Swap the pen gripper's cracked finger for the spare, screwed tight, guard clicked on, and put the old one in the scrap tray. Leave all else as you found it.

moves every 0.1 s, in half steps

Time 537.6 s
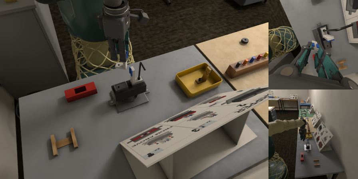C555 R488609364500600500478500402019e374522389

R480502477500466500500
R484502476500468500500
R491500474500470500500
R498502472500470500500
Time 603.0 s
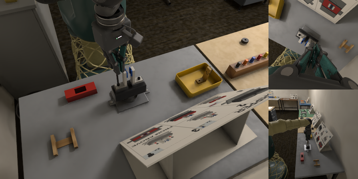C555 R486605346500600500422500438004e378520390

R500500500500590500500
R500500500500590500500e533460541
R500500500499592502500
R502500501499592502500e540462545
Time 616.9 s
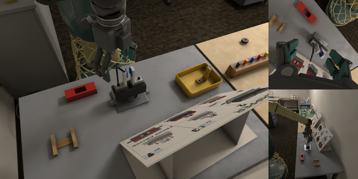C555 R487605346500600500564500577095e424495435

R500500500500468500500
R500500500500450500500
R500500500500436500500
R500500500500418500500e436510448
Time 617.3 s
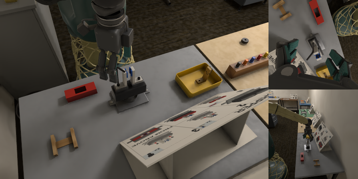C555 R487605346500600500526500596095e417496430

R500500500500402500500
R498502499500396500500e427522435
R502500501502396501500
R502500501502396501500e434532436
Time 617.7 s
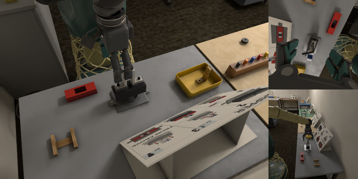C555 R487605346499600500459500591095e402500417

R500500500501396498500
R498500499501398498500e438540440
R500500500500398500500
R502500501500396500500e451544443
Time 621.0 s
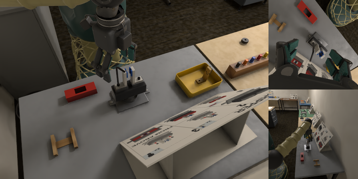C555 R487605346500600500562500578095e368560364

R500500500500500500460
R502500501500500500460
R502500501500500500460
R500500500500500500460
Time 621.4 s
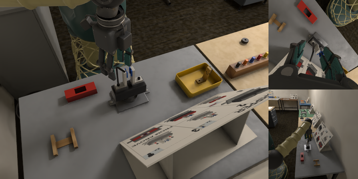C555 R487605346500600500562500578047e368560364

R499500502500500500460
R499498502500500500460
R502498501500500500467
hold
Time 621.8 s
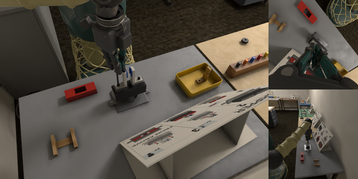C555 R487605346500600500562500578004e368560364

hold
hold
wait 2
R500502500500512500500
R500502500500528500500
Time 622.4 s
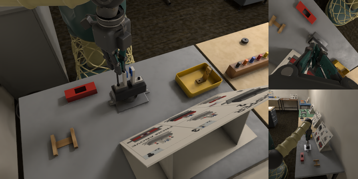C555 R487605346500600501567499574004e368559364

R500502500500544500500e500490506
R500502500500558500500
R500502500500574500500e501478511
R502502501499586502500
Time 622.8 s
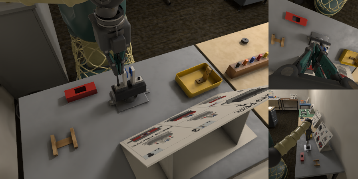C555 R487605346500600501591499542004e368555366

R502502501499590502500e503470515
R500502500500592500500
R500502500500592500500e501470517
R500502500500592500500
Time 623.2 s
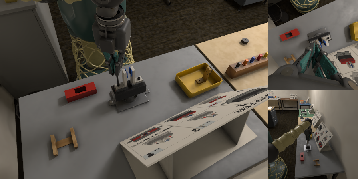C555 R487605346500600500597500475004e369549370

R500502500500592500500e504466520
R500500500500594500500
R500500500500594500500e507466522
R502500501499592502500
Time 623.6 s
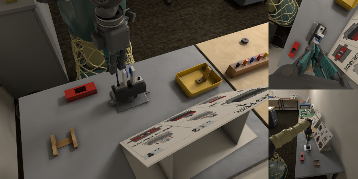C555 R486605346501600500558500418004e370541375

R502500501499592502500e512462523
R500500500500592500500
R500500500500592500500e512462526
R500500500500592500500
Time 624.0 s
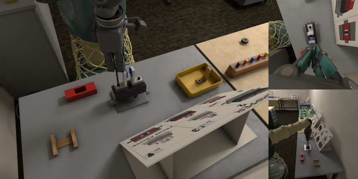C555 R486605346501600500493500400004e372533380

R502500501500592503500e520460532
R500500500500594503500
R500500500499592502500e523458535
R500500500500592500500
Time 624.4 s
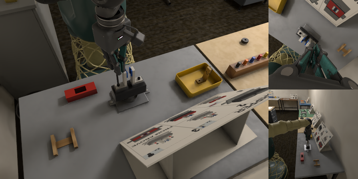C555 R486605346500600499424500434004e376524387

R502500501500592500500e527458536
R502500501500592500500
R500500500500592500500e532460543
R500500500500594500500
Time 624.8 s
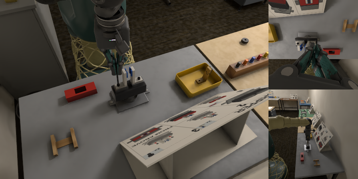C555 R487605347500600500400500498004e382515396

R500500500500592500500e538460545
R502500501499592502500
R502500501499592502500e544462548
R500500500499590502500
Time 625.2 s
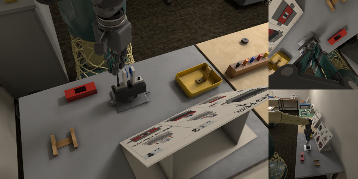C555 R487605347500600500422500563004e391506406

R500500500500580500500
R500500500500566500500e539478538
R500500500499550502500
R500500500499534502500
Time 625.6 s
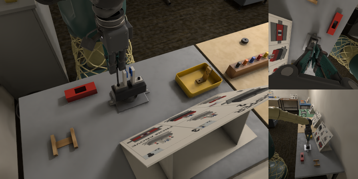C555 R487605347500600501458500591004e399501414

R500500500499518502500
hold
hold
R500500500500508500500e502500501
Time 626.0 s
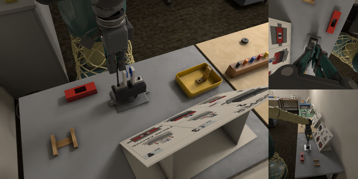C555 R487605347500600500463500593004e401500416

R500500500499518502500e509496508
R500500500499520502500
R500500500499520502500
R500500500500522500500
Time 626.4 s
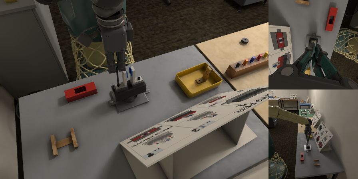C555 R487605346500600500476500597004e403499418

R500500500500522500500
R500500500500520500500
R502500501500520503500
R502500501500522503500
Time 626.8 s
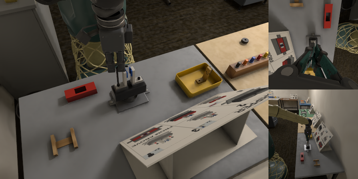C555 R487605346500600501494499600004e407498421

R500500500499520502500
R500500500500512500500
hold
hold
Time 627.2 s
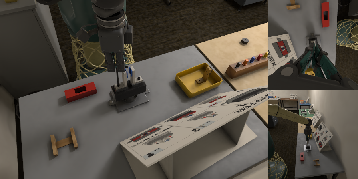C555 R487605346500600500501500600004e409497423

R499500502500510500500e500500503
R499500502500520500500e508498509
R500500500500522500500
R500500500499522502500
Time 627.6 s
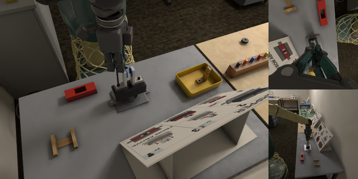C555 R487605346500600501515499599004e410497424

R502500501499524502500
R502500501499524502500
R500500500500522500500e513498509
R500500500500520500500
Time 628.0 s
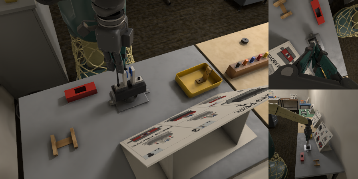C555 R487605346500600500531500595004e414496428

R500500500500514500500
hold
hold
hold
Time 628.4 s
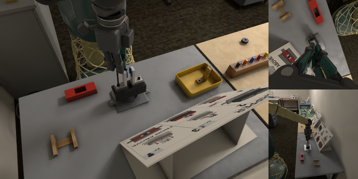C555 R487605346500600500536500593004e416496429

R500500500500508500500
R500500500500516500500
R500500500500520500500
R500500500500520500500
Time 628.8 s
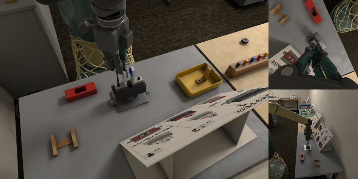C555 R487605346500600500544500590004e418496430

R502500501500520500500
R502500501500520500500e513498509
R502500501500520500500
R500500500500518500500
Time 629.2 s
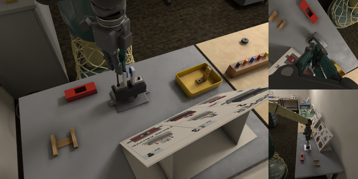C555 R487605346500600500559500581004e421495432

hold
R500500500500504500500
hold
hold
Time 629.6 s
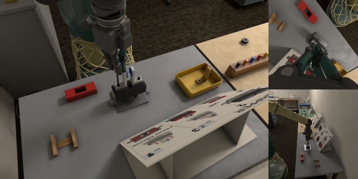C555 R487605346500600500561500579004e422495433

R500500500500500500514
R500500500500500500512
hold
hold
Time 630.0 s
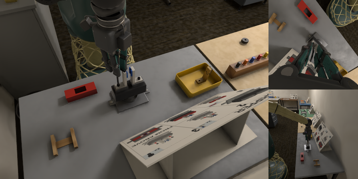C555 R487606346500600500561500579018e422495433

R500498503
R496498505
R495500506
R493500505e507498511
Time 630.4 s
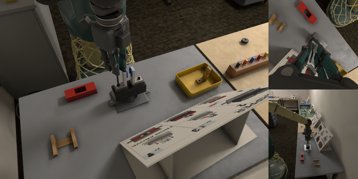C555 R486605347500600500561500579018e422495434

Re511498512
hold
hold
R499500502
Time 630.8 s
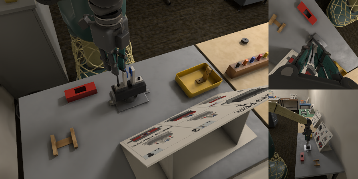C555 R486605347500600500561500579018e423494435

hold
R502500501500500500482
hold
hold
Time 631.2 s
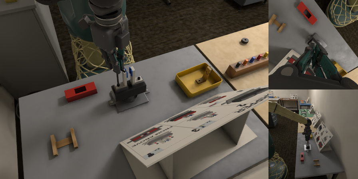C555 R486605347500600500561500579004e423494436

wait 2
R500498500
R500496500
R499494502
R499492502
R500492500
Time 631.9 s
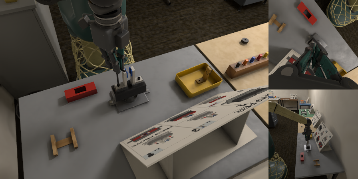C555 R486605347501600500561499579004e423494436

R500490500500500503500
R500492500
hold
hold
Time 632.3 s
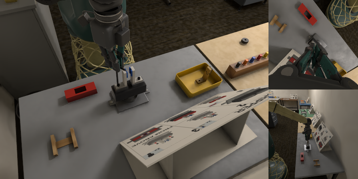C555 R485603347499600500561500579004e423494437

R500498500
hold
hold
R499500502500496497500
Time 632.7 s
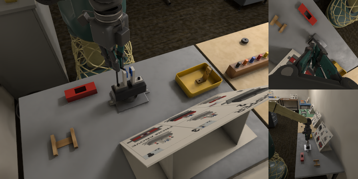C555 R486603347500600500561500579004e423494437

R497500500498490496500
R496500499500482497500
R498500499501478498500
R498500499501472498500e470502477
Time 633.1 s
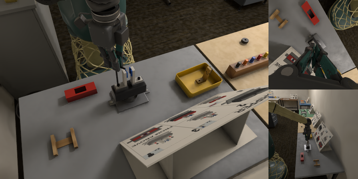C555 R485603347502600500549499587004e419494434

R498500499500466500500
R498498499500464500500
R501500498500464500500e470506474
R501500498500464500500
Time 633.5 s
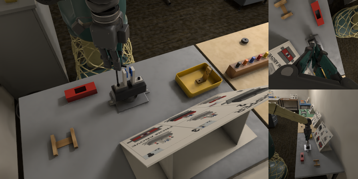C555 R485603347501600501524499597004e413495429

R500500497500464500500
R500498497500462500500
R501500498500462500500
R500500500500464500500e470510474
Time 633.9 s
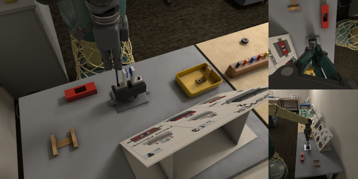C555 R485603346501600501500499600004e407496424

R500500500500464500500
R500500497500464500500
R503500497500464500500
R501500498500464500500
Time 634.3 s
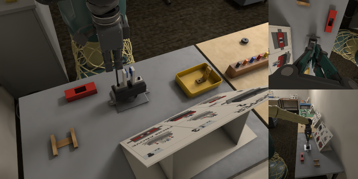C555 R485603346501600501469499595004e402498419

R501498498500464500500e472514474
R501500498501464498500
R501502498501464498500
R501500498500464500500
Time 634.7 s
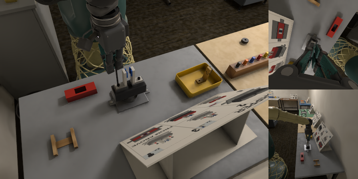C555 R485603345501600502448499585004e396501414

R503498500500464500500
R501500498500464500500
R501502498500464500500e480516475
R501500498500464500500
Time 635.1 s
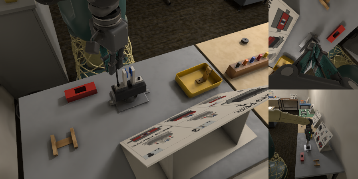C555 R485603345500600502424499565004e393504409

R501498498500462500500
R503500500500462500500
R503500500500464500500
R503500500500464500500e484516476
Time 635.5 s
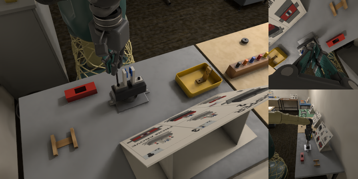C555 R485603345500600502409499541004e389507405

R503500500500464500500
R504500498500464500500
R503500500500464500500
R503500500500464500500e487518478
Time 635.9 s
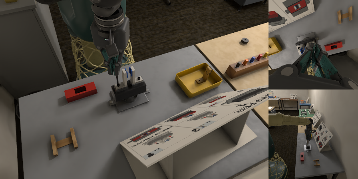C555 R486603345499600501401499515004e386510401

R503500500500464500500
R503500500500464500500
R503500503500464500500
R503500503500464500500e487520478
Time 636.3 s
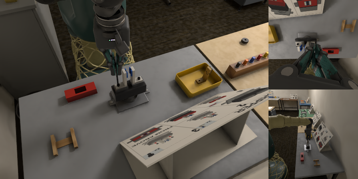C555 R487603345499600501401499488004e384514397

R503502500500464500500
R503502500500462500500
R503500503500464500500
R503498503500464500500
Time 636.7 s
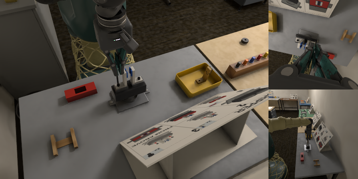C555 R487604345499600501407499464004e382517393

R502500501500464500500e490518481
R503502500500464500500
R503502500500464500500
R503500503500464500500
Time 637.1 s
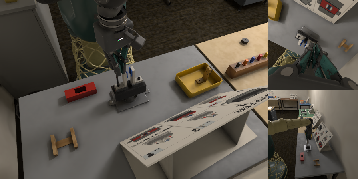C555 R487604345499600500422499437004e380521389

R503500503500464500500
R503502503500468500500e493518484
R503500503500474500500
R500500500500480500500
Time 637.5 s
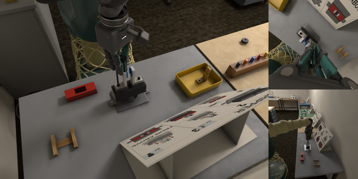C555 R488604345498600500436499423004e378524387

R500498503500486500500
R502500501
hold
R500500500
hold
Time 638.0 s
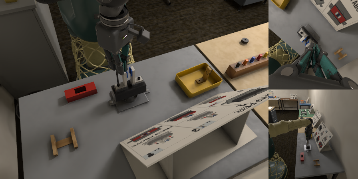C555 R488604345498600500441499419004e378525386

hold
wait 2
R500500503
R500502503
hold
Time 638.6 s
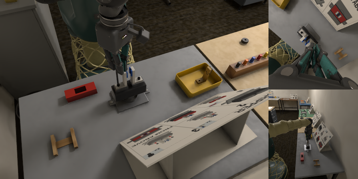C555 R488604345498600500441499419004e378524386

R500502500
hold
R500502500
hold
R500502500
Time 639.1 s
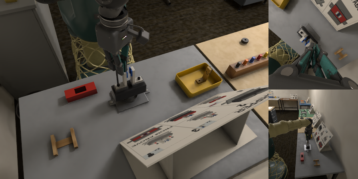C555 R488605345499600500441499419004e378525386

hold
R499504502
hold
R500504500
hold
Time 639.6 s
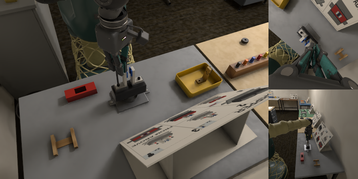C555 R488605345499600500441499419004e378525386

hold
hold
hold
R499502502502506501500
R500502500502514501500
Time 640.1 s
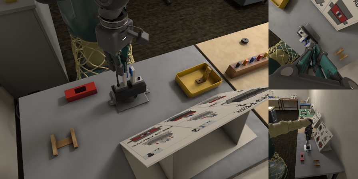C555 R488605345499600500441499419004e378525386

R500502500499518502500
R500502500499518502500e503496505
R498502499500518500500
R498502499500518500500
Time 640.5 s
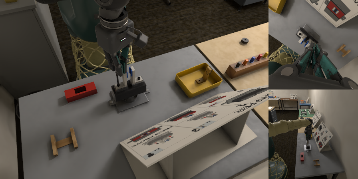C555 R488605345498600500430499428004e379524387

R498502499500520500500
R500502500499518502500
hold
R500502500500504500500
